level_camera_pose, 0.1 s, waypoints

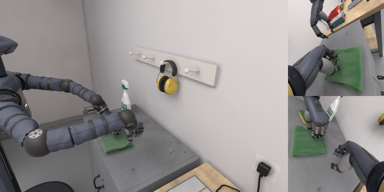R -60 532 699, 1 100 7, 20 -7 98, 30, tips 15 24 125, 21 69 126, 4 70 126, -13 70 122, -28 71 109. L -175 583 804, 15 98 -9, -82 17 54, 16, tips 15 -31 124, 22 -60 125, 4 -63 125, -12 -57 122, -28 -58 110. Camera 645, 0 39 92, 100 0 0
R485633425501600507520493598030t500500500i500500500m500500500r500500500l500500500 L456646451515598491418517554016t500500500i500500500m500500500r500500500l500500500

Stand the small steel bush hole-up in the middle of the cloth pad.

R485633425502600506520493598031t501499500i500501500l499500501 L456649451515599491417517554001t500487496i500504499m501507497r500499500
